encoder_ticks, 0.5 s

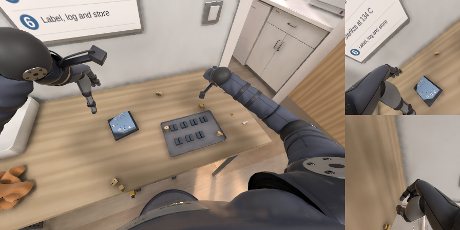R joints 34 47 -36 100 14 -71 4, 616 -383 51, 19 -60 -78, 95 30 0, 4, tips 16 32 123, 16 59 124, 7 44 73, -10 40 65, -21 39 59. L joints 68 36 -46 128 53 -115 65, 471 140 241, 0 0 -100, -100 0 0, 96, tips 15 12 123, 21 -106 124, 4 -106 125, -13 -107 122, -28 -104 102. Torso joints 730. Base. Camera 121 -18 551, 56 -15 -81, -26 -97 0
2432,2580,1640,3183,2205,1245,2097,4,16,32,123,16,59,124,7,44,73,-10,40,65,-21,39,59,2823,2461,1520,3506,2649,742,2791,96,15,12,123,21,-106,124,4,-106,125,-13,-107,122,-28,-104,102,730,0,0,2048

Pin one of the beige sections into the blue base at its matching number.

2341,2687,1689,3254,2248,1288,2120,13,15,27,124,15,67,125,6,44,75,-10,40,66,-21,39,60,2822,2461,1520,3505,2648,743,2789,96,15,12,123,21,-106,124,4,-106,125,-13,-107,122,-28,-104,102,730,0,0,2048
